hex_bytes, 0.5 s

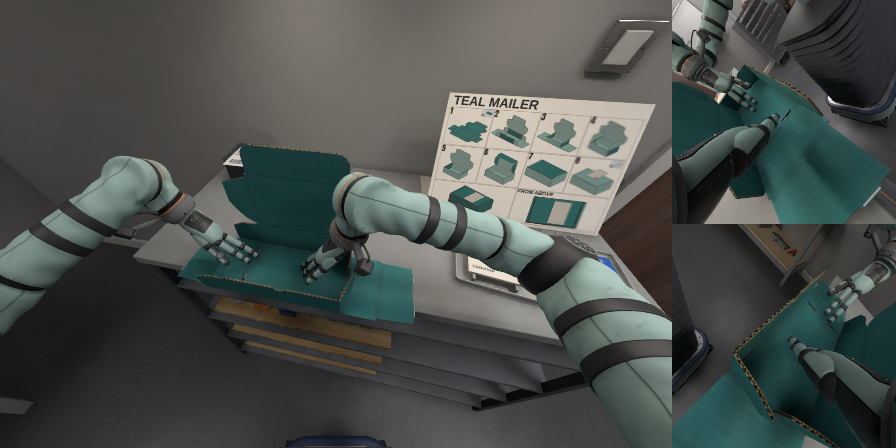R 12 406 244, 35 93 -9, -90 36 26, 26, tips 47 87 62, 23 121 81, 4 131 82. L -267 411 316, -10 98 15, -96 -14 23, 23, tips 46 -88 62, 22 -119 84, 4 -128 86. Base. Head 0 31. Camera 1268, 0 71 70, 100 0 0

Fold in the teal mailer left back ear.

802804806800800800DC08008008008008008008017F580C729ABC87A7F282D729B47800800800800800800800800800800800800800800
